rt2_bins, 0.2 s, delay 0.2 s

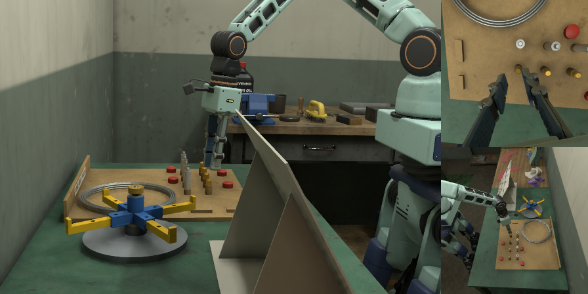R 511 -99 949, 11 4 -99, 34 -94 0, 28. Base. Camera 640 1147 1249, -12 -97 -21, -99 11 4

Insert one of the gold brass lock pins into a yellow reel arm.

0 128 128 127 128 128 128 203 128 128 128
